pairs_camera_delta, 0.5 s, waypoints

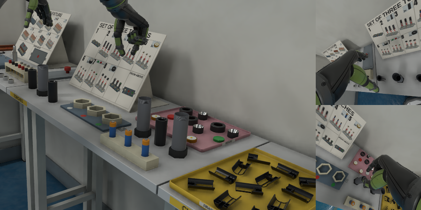R -83 -151 1038, -8 95 31, 75 -15 64, 11, tips 16 28 122, 17 64 123, 6 43 72, -10 41 64, -21 39 58. L -447 -304 1373, -7 95 30, -47 24 -85, 96, tips 15 12 123, 21 -106 124, 4 -106 125, -13 -107 122, -28 -104 102. Base. Camera 422, 7 -95 -31

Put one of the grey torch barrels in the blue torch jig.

R: position x=+46 y=+100 z=+9 rotation rx=-1.0 ry=+12.7 rz=+4.1 grip=+23 thumb thumb_x=-1 thumb_y=-15 thumb_z=+2 index index_x=-1 index_y=+15 index_z=+2 middle middle_x=+0 middle_y=+0 middle_z=+3 ring ring_x=+0 ring_y=+0 ring_z=+2 little little_x=+0 little_y=+0 little_z=+2 | L: position x=+0 y=+0 z=+0 | base forward=+0 left=+0 turn_left=+0.0
